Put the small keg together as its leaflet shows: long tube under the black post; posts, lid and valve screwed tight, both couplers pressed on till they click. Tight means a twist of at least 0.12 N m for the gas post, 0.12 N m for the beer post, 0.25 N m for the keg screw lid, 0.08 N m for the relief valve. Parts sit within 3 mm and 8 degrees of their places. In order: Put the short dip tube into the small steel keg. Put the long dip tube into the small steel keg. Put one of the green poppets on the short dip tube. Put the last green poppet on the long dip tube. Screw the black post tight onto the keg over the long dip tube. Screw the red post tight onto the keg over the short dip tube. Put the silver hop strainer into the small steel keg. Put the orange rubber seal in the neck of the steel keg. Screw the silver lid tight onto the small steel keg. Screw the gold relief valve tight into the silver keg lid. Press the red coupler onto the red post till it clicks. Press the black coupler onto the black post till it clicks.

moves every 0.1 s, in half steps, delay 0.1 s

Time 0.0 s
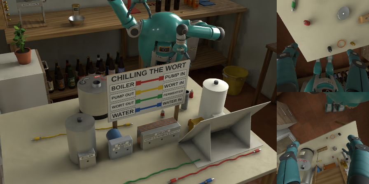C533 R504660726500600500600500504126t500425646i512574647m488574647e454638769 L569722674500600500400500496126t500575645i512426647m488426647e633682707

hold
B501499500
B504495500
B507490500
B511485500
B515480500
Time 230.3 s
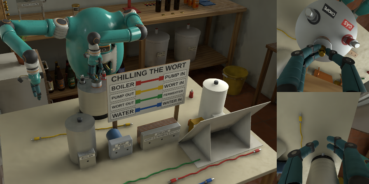C533 R367726581500600500451500587021t500480646i512519647m488518646e319652637 L444713612500600500561500579008t500513646i512487646m488489647e504662656

L500502500500502500500t500501500i500499500m500499500
L500502500500504500500t500502500i500498500m500498500
L500502500500496500500t500503500i500497500m500496500
L497502500501458499500t500504500i500496500m500495500
L497500500500418500500t500506500i500493500m500492500
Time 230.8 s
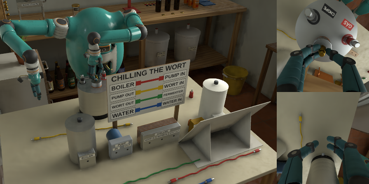C533 R367726581500600500451500587021t500480646i512519647m488518646e319652637 L444713612500600500561500579013t500516646i512485646m488487647e504662656

L497498500500396500500t500504500i500495500m500493500e499504499
L499498501500394500500i500498500m500496500
L497500500500394500500m500499500
L497498500500392500500m500501500
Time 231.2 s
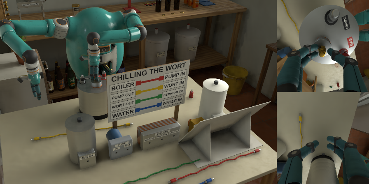C533 R367726581500600500451500587021t500480646i512519647m488518646e319652636 L443713612500600500497500600024t500521646i512480646m488479647e503662656

L499500499500392500500
L499500499500394500500
L499500499500394500500
L499500499500394500500
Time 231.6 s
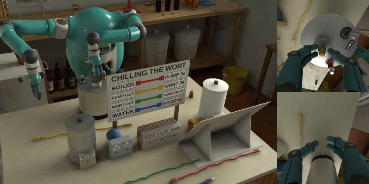C533 R367726581500600500451500587021t500480646i512519647m488518646e319652637 L443713612500600500426500568024t500521646i512480646m488480647e503661656

L500500497500394500500
L500500497500394500500
L500500497500392500500
L500500497500392500500
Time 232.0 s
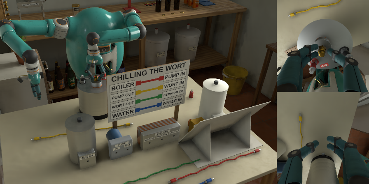C533 R367726581500600500451500587021t500480646i512519647m488518646e319652637 L443713611500600500400500496024t500521646i512480646m488480647e502660656

L501502499500392500500
L501502499500394500500
L501500499500394500500e500502500
L501498499500394500500
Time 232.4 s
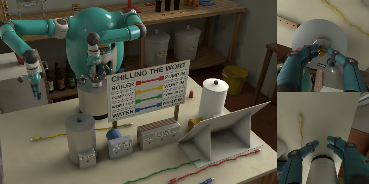C533 R367726581500600500451500587021t500480646i512519647m488518646e319652637 L443713611500600500433500426024t500521646i512480646m488480647e502659656

L501500499500394500500
L503500500500392500500
L503500500500392500500
L503500500500394500500
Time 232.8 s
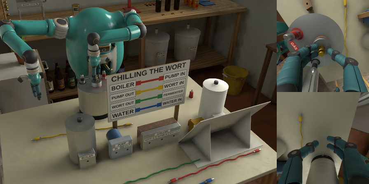C533 R367726581500600500451500587021t500480646i512519647m488518646e319652637 L443713611500600500506500400024t500521646i512480646m488480647e503659656

L501500501500394500500
L501498501501394499500
L501498501501394499500
L500500503500394500500t500495499i500504500m500504500
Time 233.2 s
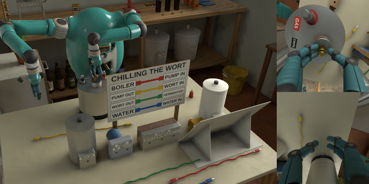C533 R367726581500600500451500587021t500480646i512519647m488518646e319652637 L444713611500600500575500434024t500521646i512480646m488480647e503657656

L500500503500394500500t500494499i500505500m500505500
L501500501500400500500t500494500m500505500
L500500500500438500500t500495500i500505500m500505500
Lt500495500i500505500m500505500
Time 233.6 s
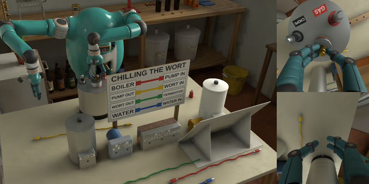C533 R367726581500600500451500587021t500480646i512519647m488518646e319652637 L444713611500600500600500505015t500516645i512484646m488484647e503655656

Lt500500499i500499500m500505500
L500502500500510500500i500499500m500505500
L499502499500546500500t500495498i500504499m500502499
L499502499500582500500t500489497i500508498m500505498
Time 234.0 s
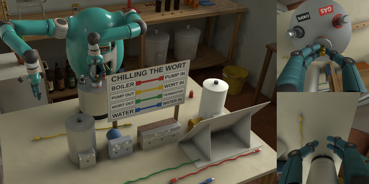C533 R367726581500600500451500587021t500480646i512519647m488518646e319652637 L444713611500600500599500511012t500516646i512485647m488488647e503655656

L499502499500602500500
L497502500500606500500t500489496i500508497m500505497
L497502500500606500500t500489496i500509497m500507497
L497502500500606500500t500488495i500511496m500508497
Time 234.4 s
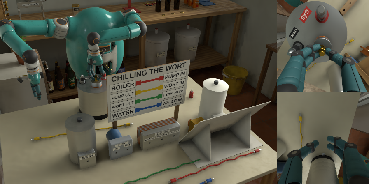C533 R367726581500600500451500587021t500480646i512519647m488518646e319652637 L444713611500600500584500446009t500514646i512486647m488489647e503657656

L499502501500606500500t500486494m500508496
L500500500500606500500i500512495m500509496
L500500500500606500500
L499500499500606500500
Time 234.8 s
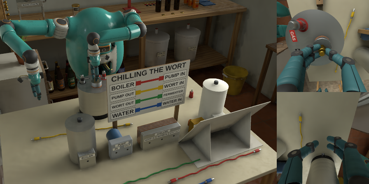C533 R367726581500600500451500587021t500480646i512519647m488518646e319652637 L443713611500600500521500402008t500513645i512486647m488489646e503658656

L499500499500606500500
L500500500500606500500
L500502500500604500500
L500502500500606500500
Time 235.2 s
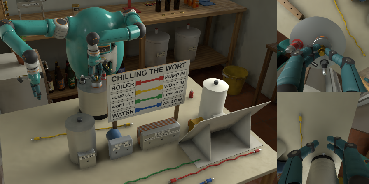C533 R367726582500600500451500587021t500480646i512519647m488518646e319652637 L443713611500600500446500416008t500513645i512486647m488489646e502659656

L500502500499606501500
L500502500499606501500
L500502500500606500500
L500502500500606500500
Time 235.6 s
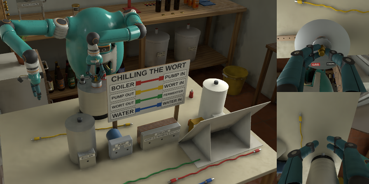C533 R367726582500600500451500587021t500480646i512519647m488518646e319652637 L442713612500600500402500478008t500513645i512486647m488489646e502660656

L500502500500606500500
L500502500499606501500
L499502499499606501500
L500502497500606500500
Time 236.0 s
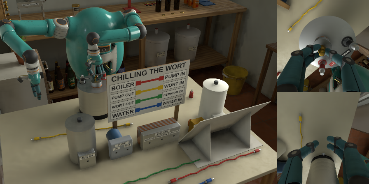C533 R367726582500600500451500587021t500480646i512519647m488518646e319652637 L443713612500600500416500554008t500513645i512486647m488489646e503661656

L499504499500606500500
L497504497501606501500
L497504497501606501500
L499502499500606500500
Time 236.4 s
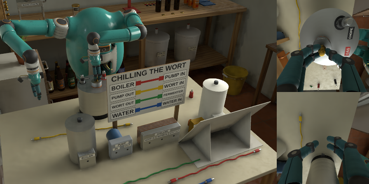C533 R367726582500600500451500587021t500480646i512519647m488518646e319652637 L443713612500600500478500597008t500513645i512486646m488489646e503661656

L499502499499604501500
L499502499501598501500
L497502500501564501500
L497502500500524500500
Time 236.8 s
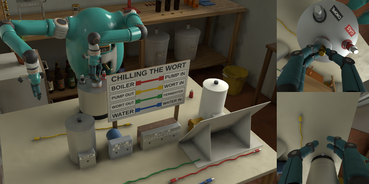C533 R367726581500600500451500587021t500480646i512519647m488518646e319652636 L444713612500600500551500586008t500513645i512487646m488489646e504662656

hold
L496502501500500500500
Lt500490496i500509497m500506498
Lt500497499i500503499m500502499
L496502501500502500500t500501500i500499500m500499500
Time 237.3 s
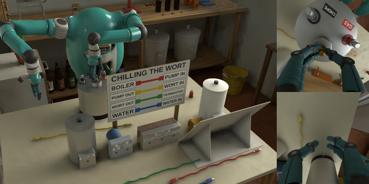C533 R367726581500600500451500587021t500480646i512519647m488518646e319652637 L444713612500600500560500580008t500513645i512486647m488489646e504662656

Lt500502500i500498500m500498500
L496502501501496501500t500503500i500497500m500496500
L496500501501458501500t500504500i500495500m500495500
L496500501500420500500t500506500i500495500m500493501e497506500
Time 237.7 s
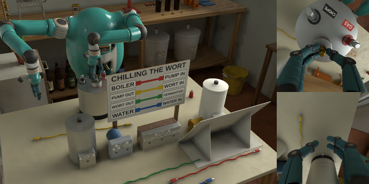C533 R367726581500600500451500587021t500480646i512519647m488518646e319652637 L443713612500600500557500582014t500516646i512484647m488487646e503662656

L497500500500400500500i500497500m500493501
L497500500500396500500t500502500m500496501
L499500499500396500500
L497500500500398500500
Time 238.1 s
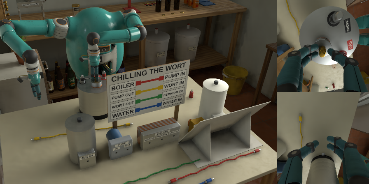C533 R367726581500600500451500587021t500480646i512519647m488518646e319652637 L443713612500600500488500599024t500521646i512480647m488480647e503662656

L499502499500398500500
L499500499500396500500
L499500499500396500500
L499500499500398500500
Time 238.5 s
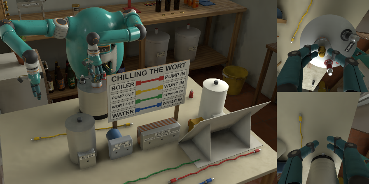C533 R367726581500600500451500587021t500480646i512519647m488518646e319652637 L442713611500600500423500563023t500521646i512480647m488480647e502661656

L499500499500398500500
L499500499500398500500
L499502499500398500500
L501502499500396500500
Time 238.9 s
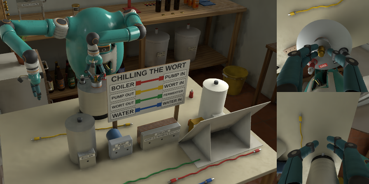C533 R367726581500600500451500587021t500480646i512519647m488518646e319652637 L442713611500600500400500493023t500521646i512480647m488480647e502661656

L501500499500396500500
L501500499500396500500
L501500499500398500500
L501500499500398500500
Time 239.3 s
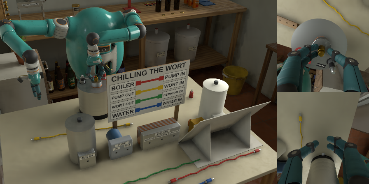C533 R367726581500600500451500587021t500480646i512519647m488518646e319652637 L442713611500600500433500426023t500521646i512480647m488480647e502660656

L501500499500398500500e500502500
L501500499500396500500
L503500500500396500500
L503500500500396500500
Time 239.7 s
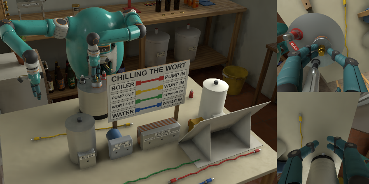C533 R367726581500600500451500587021t500480646i512519647m488518646e319652637 L443713611500600500503500400023t500521646i512480647m488480647e502659656

L503500500500398500500
L503500500500398500500t500495500i500504500m500505500
L504500502500396500500i500505500m500506500
L503500503500404500500t500494500i500505500m500506500
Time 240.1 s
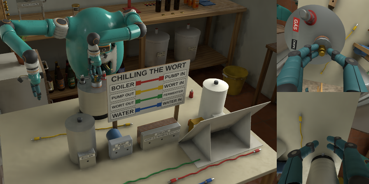C533 R367726581500600500451500587021t500480646i512519647m488518646e319652637 L443713611500600500571500430020t500519646i512482647m488482647e503658656

L501500501500440500500t500494500i500505500m500506500
Lt500494500i500500499m500507500
L500500500501500501500t500497499i500502499m500503499
L500500500501510501500t500492496i500506497m500507496
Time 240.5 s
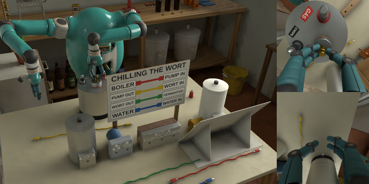C533 R367726581500600500451500587021t500480646i512519647m488518646e319652637 L444713611500600500591500460012t500514647i512485647m488486648e503657656

L499500499500546500500t500490494i500509497m500509495
L499500499500584500500t500492496i500507498m500507497
L499500499500602500500t500491496i500507498m500507497
L499498499500604500500t500490496
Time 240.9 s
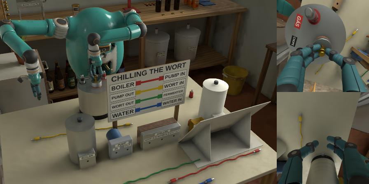C533 R367726581500600500451500587021t500480646i512519647m488518646e319652636 L444713611500600500567500426010t500514645i512486646m488488646e503658656

L497498500500606500500t500489495i500508497m500508497
L497500500500606500500t500487495i500509497m500509497
L499500501499606501500t500487494m500510496
L499500501499606501500i500510497
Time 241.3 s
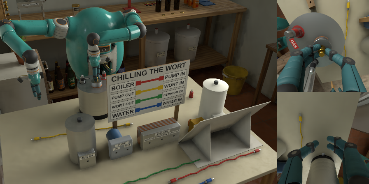C533 R367726581500600500451500587021t500480646i512519647m488518646e319652637 L443713611500600501495501400009t500513645i512487646m488488646e502659656

L500500500500606500500
L500500500499606499500
L500500500500606500500
L500502500500606500500
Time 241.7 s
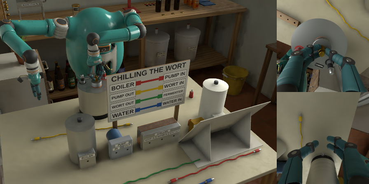C533 R367726581500600500451500587021t500480646i512519647m488518646e319652637 L443713611500600500426500433009t500513645i512487646m488488646e502660656

L500502500500606500500
L500500500499606501500
L500500500499606501500
L500500500500600500500
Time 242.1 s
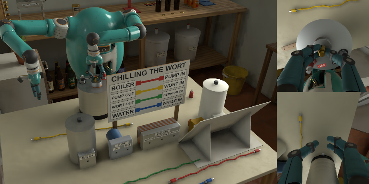C533 R367726582500600500451500587021t500480646i512519647m488518646e319652637 L443713611500600500400500505009t500513645i512487646m488488646e502660656

L499500499500562500500
hold
L499500499499504501500
hold
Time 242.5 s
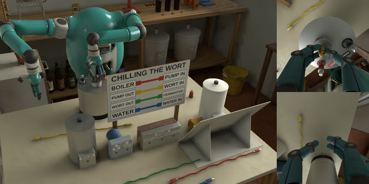C533 R367726582500600500451500587021t500480646i512519647m488518646e319652636 L443713612500600500409500541009t500513645i512487646m488488646e502661656

hold
L500500497500514500500t500484493i500511496m500511496
L500500497500530500500t500480490i500515494m500514494
L499500499501538501500t500479489i500516493m500514494
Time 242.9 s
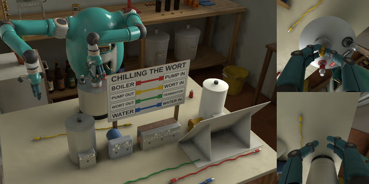C533 R367726582500600500451500587021t500480646i512519647m488518646e319652637 L443713612500600500412500548008t500513645i512487646m488489646e503661656

L499500499501538501500t500478489m500515494
L499500499499538501500
L497500497499538501500
L500500500500496500500
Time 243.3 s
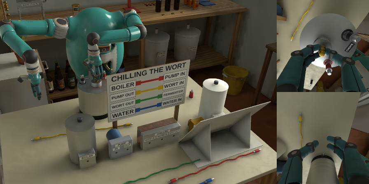C533 R367726582500600500451500587021t500480646i512519647m488518646e319652637 L443713612500600500429500570008t500513645i512487646m488490646e503661656

L499500499
hold
hold
hold
L500500497500510500500t500481490m500513494
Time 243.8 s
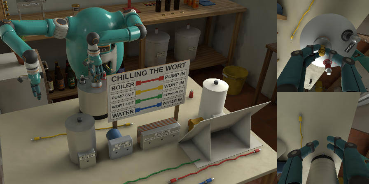C533 R367726582500600500451500587021t500480646i512519647m488518646e319652637 L443713612501600500425500566008t500513645i512487646m488489647e503661656

L500500497500516500500t500484493i500513495m500510496
L500500497500512500500t500482491i500515494m500511495
Lt500480490i500517493m500513494
Lt500479489
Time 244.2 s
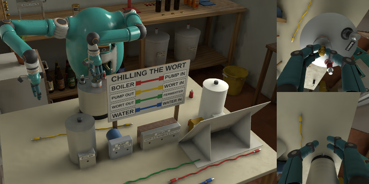C533 R367726582500600500451500587021t500480646i512519647m488518646e319652637 L443713612501600500430501571008t500513645i512486646m488490647e503661656

hold
hold
L500500500500500500500
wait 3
Lt500487494i500511496m500508496
Lt500498499i500502499m500501499
Lt500501500i500499500m500499500
Lt500503500i500498500m500497500
Lt500503500i500497500m500496500
Lt500506500i500494500m500491500
Lt500509500i500491500m500488500
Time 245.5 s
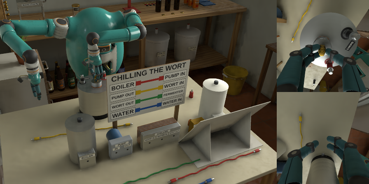C533 R367726581500600500451500587021t500480646i512519647m488518646e319652637 L443713612501600500430501572013t500516645i512484647m488488646e503661656

Lt500507500i500494500m500491500
Lt500504500i500498500m500495500
Lm500499500
hold
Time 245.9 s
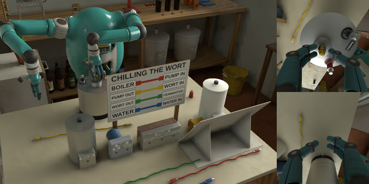C533 R367726581500600500451500587021t500480646i512519647m488518646e319652637 L443713612501600500430501572029t500524645i512477647m488477646e503661656

hold
L501470499500502500500
L511446500
R500498500 L546452506499500501500
L584478514
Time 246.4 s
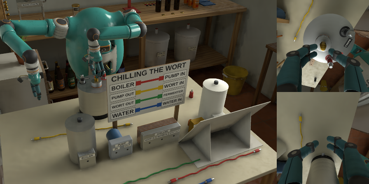C533 R367726581500600500451500587021t500480646i512519647m488518646e319652637 L445706612501600500431501572029t500524645i512478647m488477646e503657656

L605494519
L604502523t500505500i500495500m500496500
L597510525501496499500t500507500i500492500m500493500
L594518527501490499500i500493500
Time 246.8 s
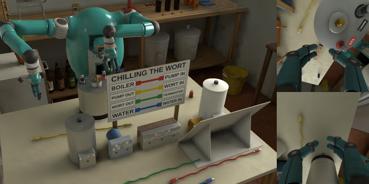C533 R367725581500600500451500587021t500480646i512519647m488518646e319652637 L466705617500600499430501572033t500526645i512476647m488476646e522657662

L597524530501488501500t500504500
L601526535501488501500
L599532533501488499500
L597538530501490499500
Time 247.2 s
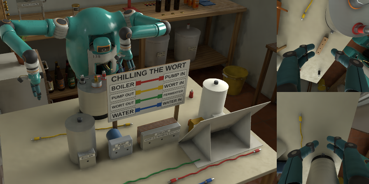C533 R367725581500600500451500587021t500480646i512519647m488518646e319652637 L487710624500600500424500565044t500531645i512470647m488470647e539661673

L594538527500490500500
L597534525500488500500
L597532525500488500500
L595532526500490500500
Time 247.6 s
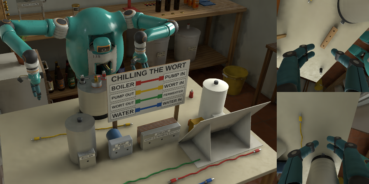C533 R367725581500600500451500587021t500480646i512519647m488518646e319652637 L508718630500600500419500559044t500531645i512470647m488470647e553665687

L595530526501490499500
L595530526501488499500
L598532526500488500500
L598532526500488500500
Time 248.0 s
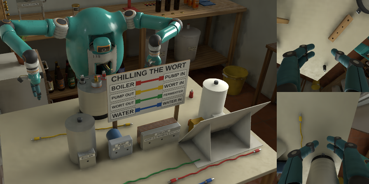C533 R367726581500600500451500587021t500480646i512519647m488518646e319652637 L528725636500600500415500552044t500531645i512470647m488470647e562667701

L600532525500490500500
L600534525500490500500
L600534527500488500500
L597532530499488499500
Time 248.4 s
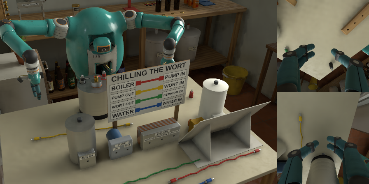C533 R367726581500600500451500587021t500480646i512519647m488518646e319652637 L550732642499600500411499545044t500531645i512470647m488470647e566669714

L595532532499488499500
L594532533500488500500e507498534
L595532529500490500500
L598532526500490500500
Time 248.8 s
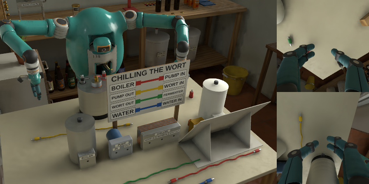C533 R367726581500600500451500587021t500480646i512519647m488518646e319652637 L570739650499600500407499537044t500531645i512470647m488470647e568669723

L597536525501488499500
L588536521500488497500
L562540516499492499500
L535540511499496499500
